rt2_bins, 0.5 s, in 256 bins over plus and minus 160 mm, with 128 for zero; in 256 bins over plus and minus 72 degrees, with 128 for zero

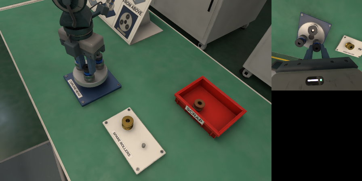R 487 0 113, 0 0 -100, 51 -86 0, 27. Base. Camera 398 -412 528, 33 51 -79, 87 -48 5

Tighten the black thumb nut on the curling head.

0 128 128 128 128 128 118 255 128 128 128
